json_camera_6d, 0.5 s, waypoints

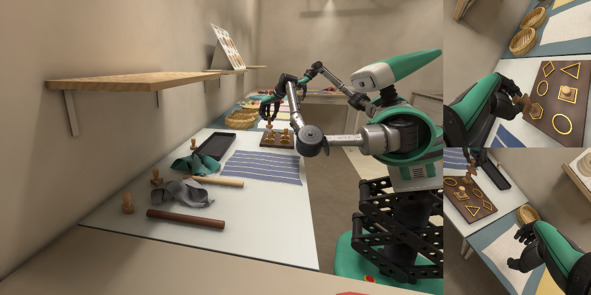R 475 -305 1523, 0 94 33, -100 3 -8, 47, tips 15 16 125, 21 78 125, 4 78 125, -12 78 122, -28 80 109. L 248 -148 1236, -2 94 34, 55 29 -79, 12, tips 15 -35 123, 22 -61 124, 4 -64 125, -13 -58 121, -28 -60 109. Base. Camera 406, 0 -94 -33
{"right": {"position": [0.475, -0.305, 1.523], "rotation": [0.088, 0.328, -0.941, -0.996, 0.025, -0.084], "gripper": 0.047, "thumb": [0.015, 0.016, 0.125], "index": [0.021, 0.078, 0.125], "middle": [0.004, 0.078, 0.125], "ring": [-0.012, 0.078, 0.122], "little": [-0.028, 0.080, 0.109]}, "left": {"position": [0.248, -0.148, 1.236], "rotation": [0.838, -0.171, 0.518, 0.545, 0.293, -0.785], "gripper": 0.012, "thumb": [0.015, -0.035, 0.123], "index": [0.022, -0.061, 0.124], "middle": [0.004, -0.064, 0.125], "ring": [-0.013, -0.058, 0.121], "little": [-0.028, -0.060, 0.109]}, "base": [0.000, 0.000, 0.000]}

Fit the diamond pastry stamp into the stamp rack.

{"right": {"position": [0.475, -0.305, 1.523], "rotation": [0.088, 0.327, -0.941, -0.996, 0.025, -0.085], "gripper": 0.047, "thumb": [0.015, 0.016, 0.125], "index": [0.021, 0.078, 0.125], "middle": [0.004, 0.078, 0.125], "ring": [-0.012, 0.079, 0.122], "little": [-0.027, 0.079, 0.109]}, "left": {"position": [0.286, -0.181, 1.347], "rotation": [0.942, -0.097, 0.322, 0.334, 0.366, -0.869], "gripper": 0.000, "thumb": [0.017, -0.049, 0.118], "index": [0.020, -0.054, 0.122], "middle": [0.004, -0.055, 0.121], "ring": [-0.013, -0.058, 0.121], "little": [-0.028, -0.060, 0.109]}, "base": [0.000, 0.000, 0.000]}
